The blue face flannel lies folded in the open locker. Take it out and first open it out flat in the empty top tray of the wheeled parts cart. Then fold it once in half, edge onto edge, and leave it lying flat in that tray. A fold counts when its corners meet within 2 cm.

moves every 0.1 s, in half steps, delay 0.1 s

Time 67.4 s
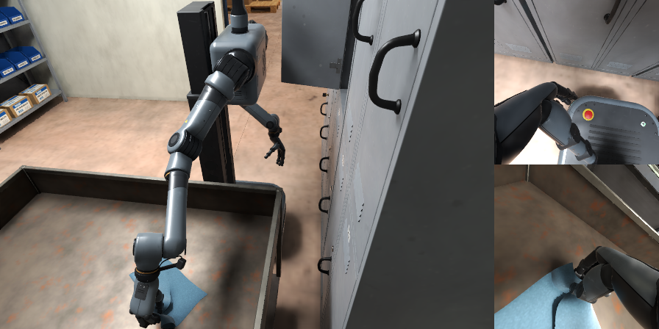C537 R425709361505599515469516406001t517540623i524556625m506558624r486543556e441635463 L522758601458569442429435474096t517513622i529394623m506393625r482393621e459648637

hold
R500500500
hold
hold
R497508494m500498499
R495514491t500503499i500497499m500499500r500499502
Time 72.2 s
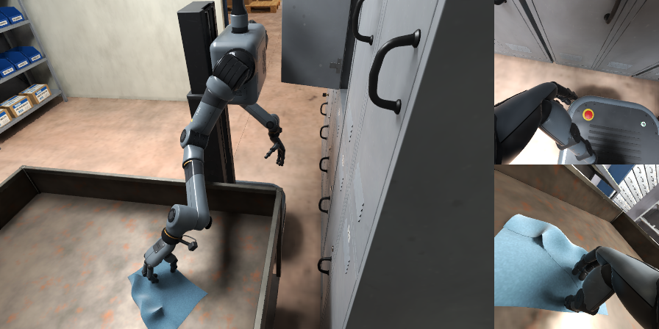C537 R419715398499600499413498450044t516514623i526576625m506574625r487540566e440652500 L522758601458569442429435474096t517513622i529394623m506393625r482393621e459648637

R485506494t501495500i501506500m500508500
R485506492t501491500i501507500m500513500
R487504491i500502501m500511500
R487504491t501491499i501506500m500515499
R487504491500502500500t501487499i501511500m500519499
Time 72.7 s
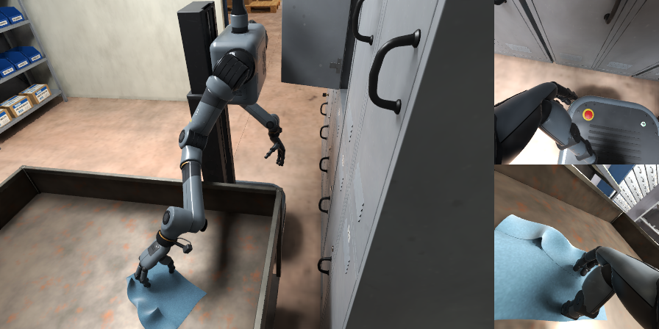C537 R415715395498600499413498450069t517502623i527585625m506590624r487540566e439651498 L522758601458569442429435474096t517513622i529394623m506393625r482393621e459648637

R489504495t501482498i502517500m500523498
R496504498t501479495i502521497m500524497
Rt500484494i502517495
Rt500498499i501511495m500499501
Rt499506503i500502499m500490503
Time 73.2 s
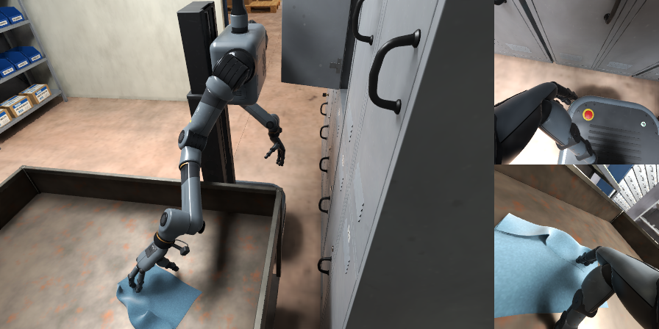C537 R413716395498600499413498451096t518479618i529609622m506618621r487540566e439651497 L522758601458569442429435474096t517513622i529394623m506393625r482393621e459648637

Rt499508504i500498501
Ri500497501m500493502
Rm500495502
Rm500495501
R500498500502500498500t500506502i499493502m500493501
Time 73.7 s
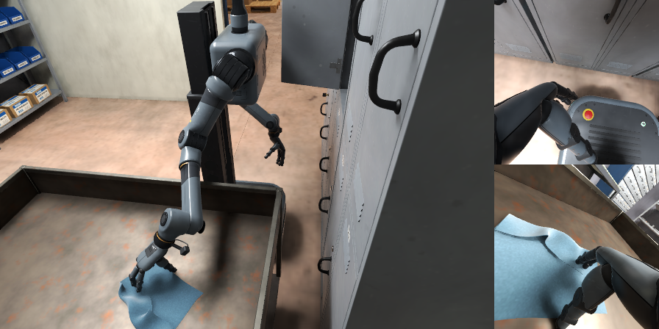C537 R413715395498600499413497451096t517487622i529606623m506608625r487540566e439651497 L522758601458569442429435474096t517513622i529394623m506393625r482393621e459648637

R500490500t500506502m500494500
R500478500t500511501i499492501m500490500
R496468498t500511501m500489500
R485470492498494502500t500511500i499492500m500488500
R466480482498484504500t500510500i499489500m500488500
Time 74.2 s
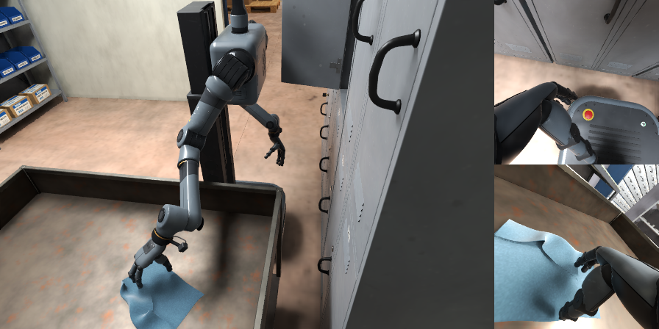C537 R413710395499600499413498451079t517500624i528596625m506595625r487540566e438650497 L522758601458569442429435474096t517513622i529394623m506393625r482393621e459648637

R459494479498482504500t500510500i499489500m500488500
R466508484498486502500t500511500i499490500m500488500
R479518490498490500500t500510500i499489500m500488500
R491524495498496500500t500509500i499489500m500489500
R498522498t500509500i499488500m500488500
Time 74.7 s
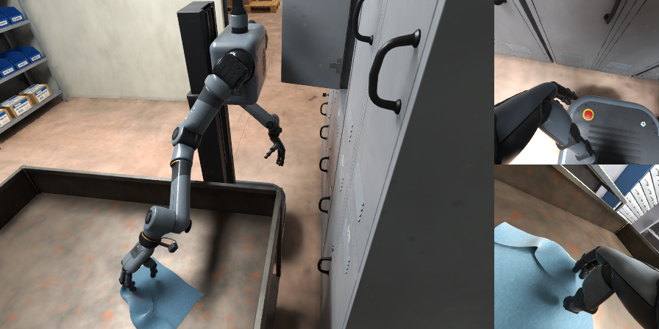C537 R405712390497600498420496440045t517515624i526578625m506576625r487540566e434647495 L522758601458569442429435474096t517513622i529394623m506393625r482393621e459648637

R502516500t500509500i499487500m500490500
R500510500t500510500i499493500m500494500
Rt500501499i500497499m500498499
Rt500509497i499493498m500494498r500500499
Rt500502500i500498500m500499500r500500501
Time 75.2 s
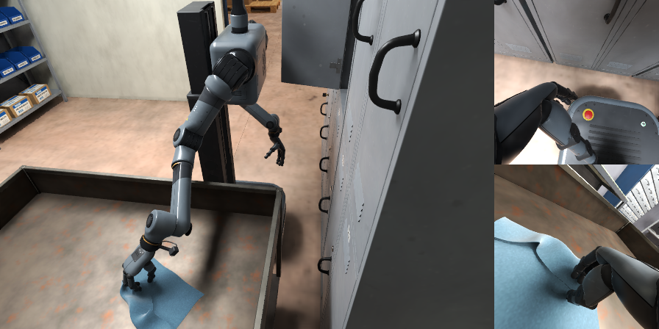C537 R405715390496600497420496440022t517526624i525565625m506564624r487540566e435648494 L522758601458569442429435474096t517513622i529394623m506393625r482393621e459648637

Rt500504500i500498500m500499500r500499500
Rt501516496i499493498m500493498r500500498
R500502502t500499500i500501500m500501500r500501500
R500504502t500497501m500503501r500500501
R502506500500500502500
